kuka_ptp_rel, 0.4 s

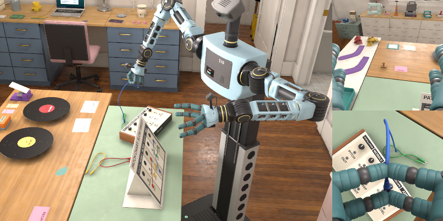R joints 1 127 -60 121 115 -4 87, 314 -514 297, 39 -3 -92, -7 -100 0, 0, tips 19 -5 108, 19 5 108, -19 6 107, -19 -4 107. L joints 75 99 -68 119 -61 15 -114, 545 329 630, 88 -45 -15, -45 -89 0, 112, tips 19 66 131, 19 -66 131, -19 -66 131, -19 66 131. Torso joints 933. Base. Camera 1171 1223 1374, -45 -71 -54, -85 52 2

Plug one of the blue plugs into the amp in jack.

R: PTP_REL {A1 4.81, A2 -3.20, A3 -13.33, A4 7.41, A5 30.36, A6 25.03, A7 -18.30}
R: GRIP(0.1)
L: PTP_REL {A1 0.03, A2 0.38, A3 -0.11, A4 0.42, A5 0.18, A6 -0.21, A7 -0.14}
SET_torso({t1 0.9})
